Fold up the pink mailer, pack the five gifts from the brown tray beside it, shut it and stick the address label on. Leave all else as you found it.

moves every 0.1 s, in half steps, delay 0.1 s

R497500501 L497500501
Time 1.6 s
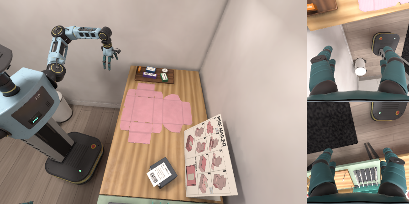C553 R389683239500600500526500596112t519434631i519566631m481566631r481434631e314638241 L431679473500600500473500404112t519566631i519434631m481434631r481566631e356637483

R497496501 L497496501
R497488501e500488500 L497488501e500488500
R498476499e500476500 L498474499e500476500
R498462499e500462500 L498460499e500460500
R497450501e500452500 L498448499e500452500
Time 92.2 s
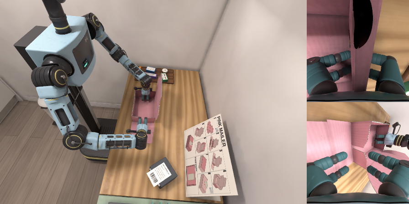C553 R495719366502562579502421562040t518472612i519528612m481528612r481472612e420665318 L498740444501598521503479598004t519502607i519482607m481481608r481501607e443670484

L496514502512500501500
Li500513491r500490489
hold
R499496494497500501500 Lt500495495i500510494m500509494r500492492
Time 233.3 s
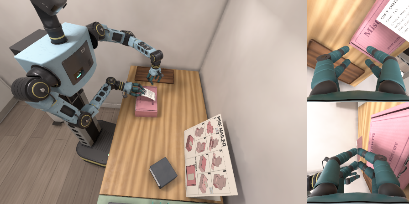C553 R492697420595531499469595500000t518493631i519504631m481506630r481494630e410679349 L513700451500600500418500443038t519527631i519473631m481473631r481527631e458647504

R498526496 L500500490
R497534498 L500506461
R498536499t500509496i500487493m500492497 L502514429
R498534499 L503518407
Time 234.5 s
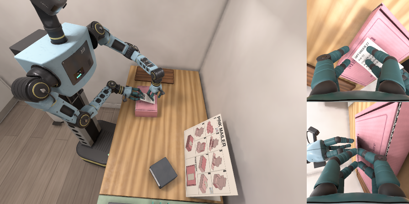C553 R489711419591541499459591501000t518493631i519505631m481506631r481494630e408680350 L515713420499600501418500443038t519527631i519473631m481473631r481527631e467660478

L498522499
R496500499 L497514501
hold
hold
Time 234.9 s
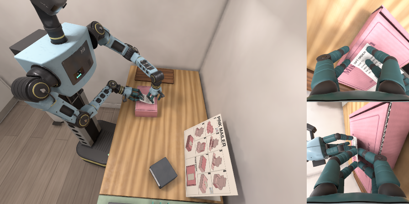C553 R489712419589545499455589500000t518493631i519505631m481506631r481494630e408680351 L515716419500600500418500443038t519527631i519473631m481473631r481527631e466661478

Lr500501500
Rt500514492i500478486m500483490r500518489e520494492
Rt500520488i500470478m500474483r500527482e542488485 Lt500501500
Ri500469477r500527481e560480480
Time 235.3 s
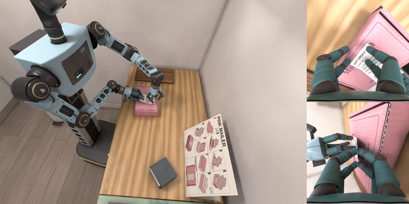C553 R489712419589545499455589501000t518494630i519505631m481506630r481494630e408679350 L515716419499600500417499444038t519527631i519473631m481473631r481526631e466661478

Rt500516491i500474483m500479487r500522486e561476481 Lt500496500i500505500m500505500r500496500
Rt500506497i500490495m500492496r500509496 Lt500489500i500512500m500512500r500489500
Rt500499500i500501500m500501500r500499500 Li500512500
Rt500497500i500503500m500503500r500497500 Lt500488500i500512500m500512500r500489500
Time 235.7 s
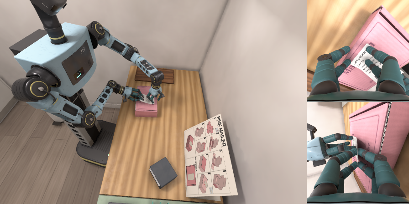C553 R489712419589545499455589501000t518494630i519505631m481505630r481494630e417676348 L515716419499600500417499444032t519524631i519477631m481476631r481524631e466661478

R497498498t500495500i500505500m500505500r500495500 Lt500495500i500505500m500506500
Rt500492500i500510499m500508500r500492500 Lt500495500i500505500m500505500
Rt500494501i500511500 Lt500496500m500500499r500496500
Rt500496501i500509500r500495501 Lt500496499i500506498m500507498r500495499
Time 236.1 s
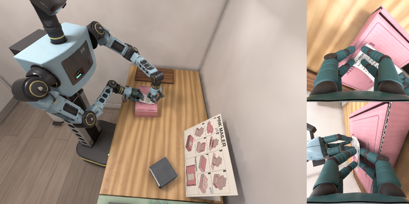C553 R489712419589545499455589500010t518487630i519513631m481512630r481488630e418676347 L515716419500600500417500444011t519514631i519488631m481485632r481514631e466661478

Ri500506500 Lt500489495i500517492m500519492r500484493
Ri500504499 Lt500484492i500524486m500527486r500477487
Lt500489495i500517491m500521490r500483491
R500500500500500510500i500503500 Lt500494498i500510496m500512495r500491497
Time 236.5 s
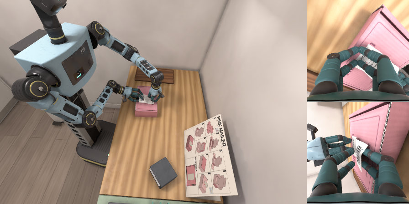C553 R488712419589545499455589500016t518485631i519517630m481515631r481485631e418676347 L515717419500600500417500444000t519508628i519496628m481494628r481505627e466661478

R501500498501500520500i500502501 Lt500498500i500504499m500505498r500498500
R506500499501500537500 Lt500504502i500496502m500496502r500505503
R507502497500500550500e523488509 Lt500501501i500501500m500502500r500500501
R506502499500500560500i500500501e536480515 Li500503499m500503499r500498500
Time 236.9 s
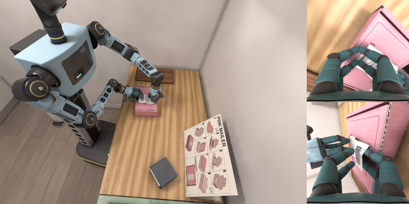C553 R489713419584554499446584500018t518485631i519519630m481515631r481484631e418676347 L515716419500600500418500443000t519508629i519495629m481493629r481506628e466661478

R503502499500500563500i500499501e545472516 Li500503499m500503499r500499500
R494502501502500554500i500499501e543474512 Lt500501500i500501500m500501499r500501500
R484500502501500542500 Li500499501m500499500r500502501
R470496501502500526500i500500501 Lt500502501i500498501r500503501
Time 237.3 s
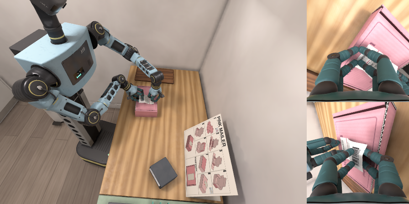C553 R489714419562578499422562501016t518485631i519516631m481515631r481484631e425672350 L515716419500600500418500443000t519509630i519495629m481493630r481507629e466661478

R460490499 Lr500502501
R464492500 Lt500501500i500499500m500500501r500501500
R473494496i500504501 Lt500499500m500499501r500498500
Ri500503500 Lt500499500
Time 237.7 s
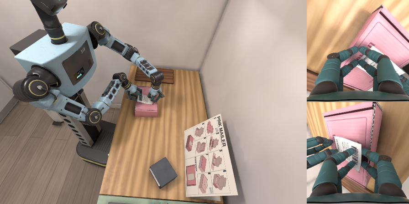C553 R484713420553585500415553501014t518485631i519514631m481515631r481484631e425672349 L515716419500600500418500443000t519510630i519494630m481493629r481509629e466661478

Lt500498500i500501499m500502499r500497500
R500500500
Lt500499500m500501500r500499500
L499492502t500502501i500495502m500496501r500504501
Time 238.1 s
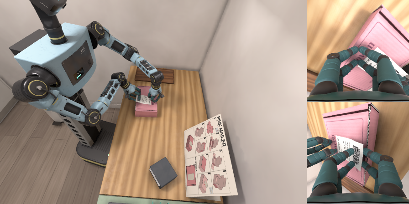C553 R483713419553585500415553501016t518485631i519517632m481515631r481484631e425672349 L515716419500600500417500444000t518509630i519494629m481493630r481507630e466661478

Ri500499500 L499472502
R498498499498500492500 L499458502500506500500t500502502m500496501r500503501
R496498499500500476500 L495454504500522500500t500501501
R494496498499500458500 L492460504500538500500
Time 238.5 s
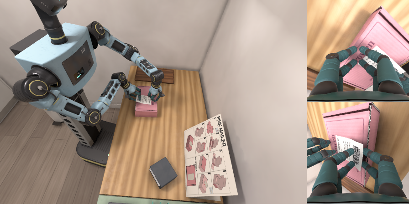C553 R483713420553585499415553501016t518485631i519516631m481515631r481484631e425672349 L515713419500600500417500444005t519511631i519490631m481490631r481510630e466660479

R494496498499500448500i500499499 L491466506500548500500
R496496499498498446500 L492470509500550500500e512476518
R497498501499498444500 L492470509500550500500
R497498501501498452500 L494474508500542500500
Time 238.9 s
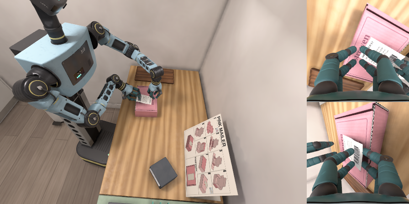C553 R483712420575566499434575500015t518485631i519515631m481515631r481484631e422674346 L514707421500600500405500468006t519512632i519490631m481489631r481511631e468656482

L495482504502528501500
R497498498500500486500
hold
L498498499500500500500
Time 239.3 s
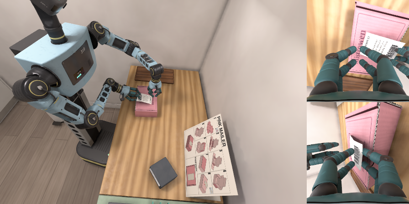C553 R484712420585552499448585500015t518485631i519515631m481515631r481484631e422674345 L513704422500600500401500483006t519512632i519490631m481489631r481511631e469655483

Ri500501501
hold
L496500499
hold
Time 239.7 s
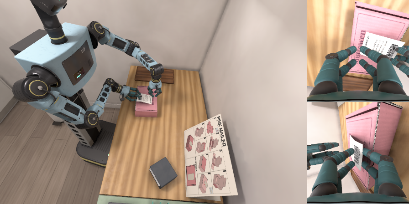C553 R484712420586551499449586500015t518485631i519516631m481515631r481484631e421674345 L513704422500600500401500484006t519512632i519490631m481489631r481511631e469655483

R498500496
hold
Ri500499500
hold
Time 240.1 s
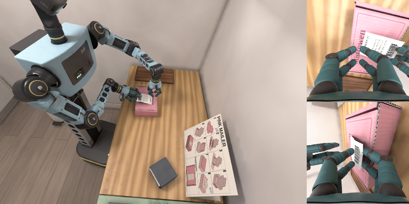C553 R484712419586552499448586500016t518485631i519516631m481515631r481484631e421674345 L513704422500600500401500483006t519512632i519490631m481489631r481511631e469655483

hold
hold
R501488498501498496500 L493500495500506500500t500505499i500494500m500494500r500506500
R505478496500498493500 L488504492500514500500t500508499i500490500m500491500r500509500
